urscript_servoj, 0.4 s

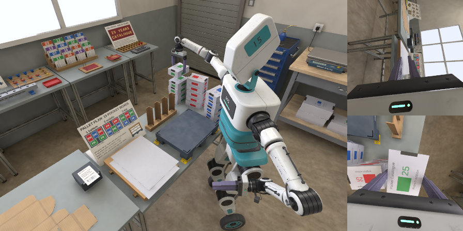R joints 117 86 -97 51 -101 107 -79, 310 -736 330, 0 0 -100, 67 -74 0, 111. L joints -21 82 -77 127 82 78 -136, 257 293 155, 96 -21 -18, 17 -4 98, 20. Torso joints 383. Base. Camera 542 841 1122, -9 -77 -64, -99 12 0
servoj([2.0463, 1.4936, -1.6907, 0.8896, -1.7706, 1.8678, -1.3727]) # right
rq_move(34) # right
servoj([-0.3605, 1.4239, -1.3405, 2.2144, 1.4330, 1.3672, -2.3748]) # left
rq_move(214) # left
set_torso([0.383])
set_base([0.000, 0.000, 0.0000])

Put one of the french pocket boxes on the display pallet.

servoj([2.0522, 1.6257, -1.6202, 1.3763, -1.6857, 1.9894, -1.0106]) # right
rq_move(54) # right
servoj([-0.3605, 1.4232, -1.3407, 2.2112, 1.4318, 1.3674, -2.3712]) # left
set_base([0.000, 0.000, 0.0004])
